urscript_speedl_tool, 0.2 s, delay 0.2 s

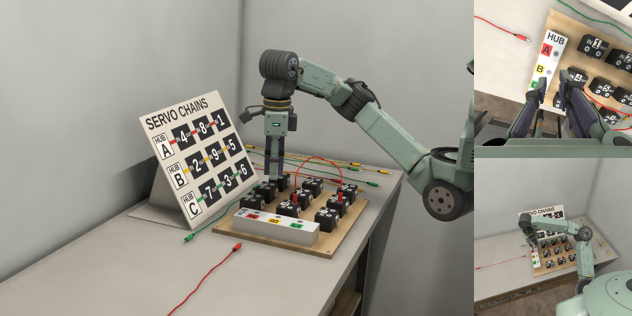R 102 438 1293, 1 100 0, 7 0 100, 22. Base. Camera 604, 1 30 95, 100 -3 0

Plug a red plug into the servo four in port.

speedl(in_tool([0.026, -0.050, 0.021, -0.01, 0.03, 0.72]), a=5)
rq_move(209)
set_base([0.000, 0.000, 0.00])
